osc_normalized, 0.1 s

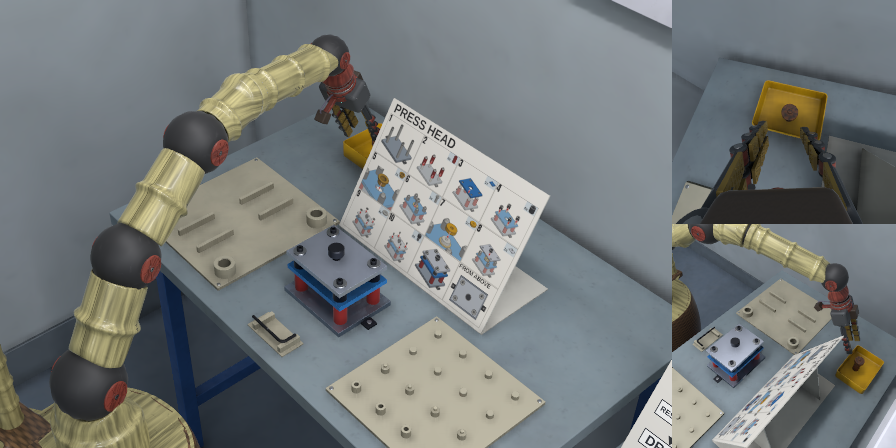R 899 78 118, 44 3 -90, 8 -100 1, 52. Base. Camera -616 -1058 1470, 59 47 -65, 62 -79 -1

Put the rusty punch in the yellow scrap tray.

[-0.101, 0.043, 0.060, 0.000, 0.000, 0.000, -0.22, 0.000, 0.000, 0.000]
